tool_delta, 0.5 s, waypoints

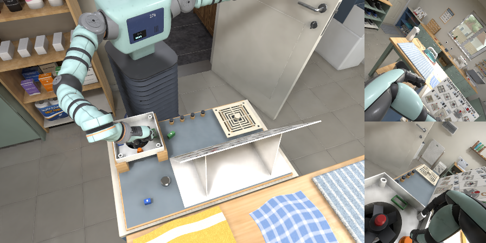R -136 636 392, -3 99 14, 95 -1 30, 21, tips 13 16 104, 13 63 105, 5 36 61. L 376 351 897, -59 10 -80, -76 -40 52, 81, tips 13 10 103, 18 -89 104, 3 -89 105. Base. Camera 1630, 0 80 60, 100 1 0

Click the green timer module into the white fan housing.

R536591504503490464505t500497500i500503500m500500501 L500499499500500500500 B500500500
